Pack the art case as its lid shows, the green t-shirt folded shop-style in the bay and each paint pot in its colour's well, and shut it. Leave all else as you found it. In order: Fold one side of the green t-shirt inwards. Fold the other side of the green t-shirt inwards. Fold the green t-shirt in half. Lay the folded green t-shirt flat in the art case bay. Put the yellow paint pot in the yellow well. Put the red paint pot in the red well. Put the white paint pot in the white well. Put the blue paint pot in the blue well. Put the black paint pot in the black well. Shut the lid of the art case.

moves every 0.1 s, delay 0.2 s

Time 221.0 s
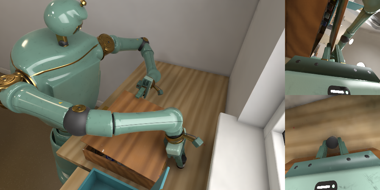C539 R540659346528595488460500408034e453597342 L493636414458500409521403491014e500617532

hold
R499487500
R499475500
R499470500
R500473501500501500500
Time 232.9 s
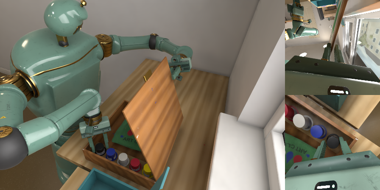C539 R457656357511595471406500466043e422585310 L528595399457500410585466460013e517604512

hold
hold
R499491500500501500500
R500482501
R500479501
R500481500
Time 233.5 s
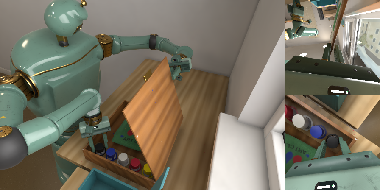C539 R457653357511595471406500467043e422583310 L527595398457500410585466460013e517604512

R500482500
R499483500500499500505
R498483497501497501500
R496483494503494502500
R493484489503493501500
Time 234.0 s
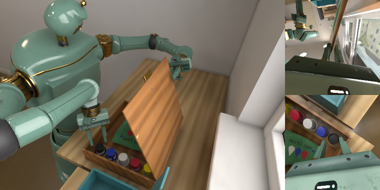C539 R457643357511595472406500465048e418577310 L527595399457500410585466460013e517604512

R489486483503492501500
R487487479503492502500
R486487476503493502505 L498500500
R484488476503493502500 L495502501499500498500
R484489477502492502504 L492503502499500497500
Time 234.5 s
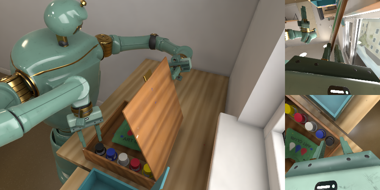C539 R452636349511597479412500452048e399576303 L527595399457500410585466460013e517604512

R486490478502492502500 L490504503499500496500
R487491480503493502503 L490504504498500495500
R488492483503493502500 L489503504497500494500
R490493487502492502503 L489503505497500494500
R490494489502492503500 L488504505497500494500
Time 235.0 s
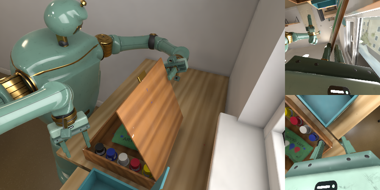C539 R444630336511599487421501439058e379578300 L522597400458500409582457462013e515605515

R490494489502492503503 L488505505497500494500
R489494490502492503500 L487507506497500493500
R489494490502492503503 L486508506497500493500
R490495491502492503500 L486509507496500492500
R491496493502492502503 L487510507496500492500
